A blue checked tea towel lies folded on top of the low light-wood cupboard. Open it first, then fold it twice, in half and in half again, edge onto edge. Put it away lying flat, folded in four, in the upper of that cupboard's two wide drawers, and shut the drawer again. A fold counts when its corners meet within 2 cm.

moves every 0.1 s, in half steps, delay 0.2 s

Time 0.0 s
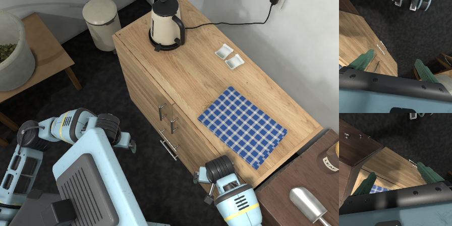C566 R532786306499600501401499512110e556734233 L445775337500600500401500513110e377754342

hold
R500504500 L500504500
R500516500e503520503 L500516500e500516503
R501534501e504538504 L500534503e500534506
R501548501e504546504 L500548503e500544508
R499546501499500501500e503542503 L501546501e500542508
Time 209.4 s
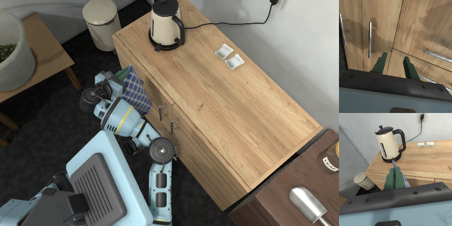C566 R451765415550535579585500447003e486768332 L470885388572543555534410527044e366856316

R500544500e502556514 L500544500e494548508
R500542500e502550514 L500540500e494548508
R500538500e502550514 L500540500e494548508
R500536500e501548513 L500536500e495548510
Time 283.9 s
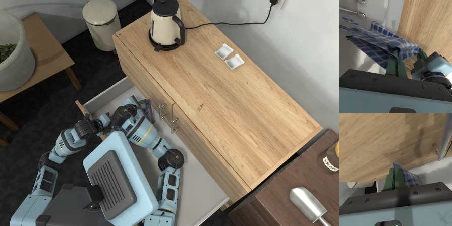C566 R462852423544563564556537426003e494845342 L430856398561564547551423538003e344871346

R503500503
hold
hold
hold
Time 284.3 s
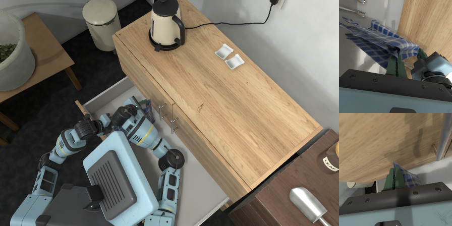C566 R462852422544563564556537426003e495845342 L430856398562564547551423538003e344871346

hold
hold
hold
hold
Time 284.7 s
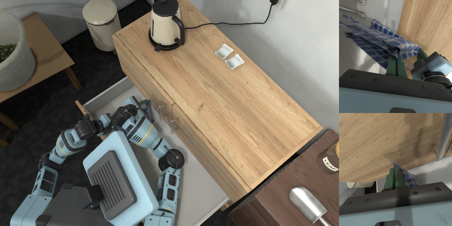C566 R462853422544563564556537426003e495845342 L430856398562564547551423538003e344871346

hold
hold
hold
hold
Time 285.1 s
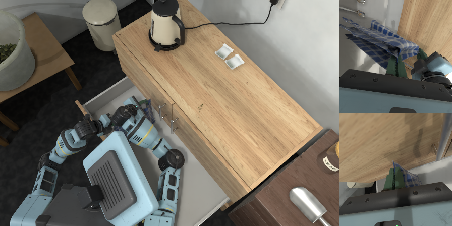C566 R462852422544563564556537426003e495845342 L430856398562564547551423538003e344871346

hold
hold
hold
R503504503511504498500 L499492501500512497500
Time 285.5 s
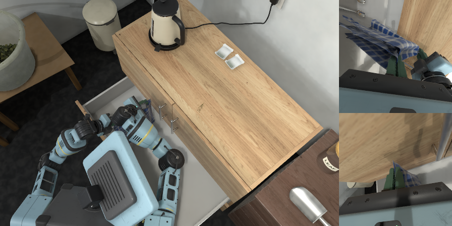C566 R462852422544563564556537426003e495845342 L430856398562564547551423538003e344871346

R503508503523508495500 L499484501503524494500
R504510504524508494500 L500480503503528494500
R504506504520506495500 L500482503503524494500
R504504502513504496500 L499488501502516496500
